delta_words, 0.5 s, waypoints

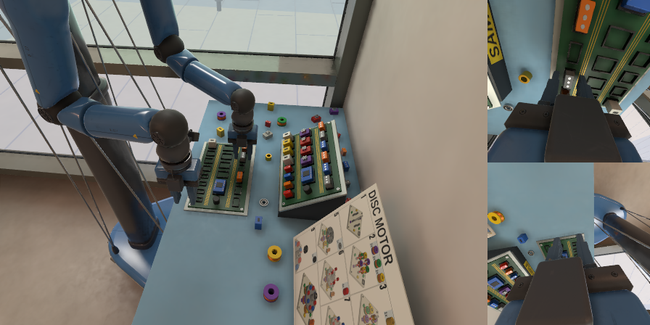R -150 593 457, 0 100 0, -99 0 11, 30. L -5 724 745, 0 100 0, -100 0 10, 36. Base. Camera 761, 0 72 70, 100 0 0

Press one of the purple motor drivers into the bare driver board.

R right 0 tipaway 0 L up 20 away 3 tipaway 0 B500500500
